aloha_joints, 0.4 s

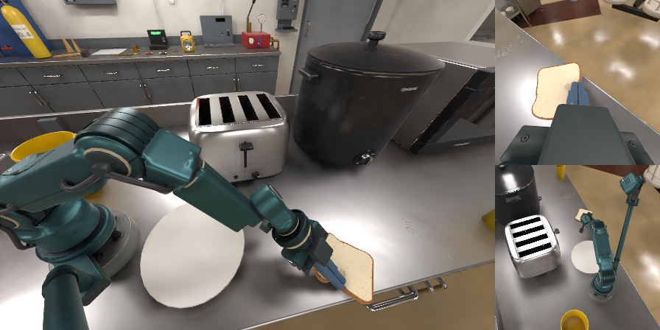R joints 57 58 88 -114 21 152, 229 -462 917, 8 -72 -69, -97 10 -21, 0. Camera 68 -354 1310, 59 40 -70, 56 -83 0
[0.994, 1.017, 1.533, -1.994, 0.367, 2.650, 0.00]

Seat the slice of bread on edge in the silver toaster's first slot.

[0.995, 1.019, 1.532, -1.992, 0.366, 2.647, 0.00]
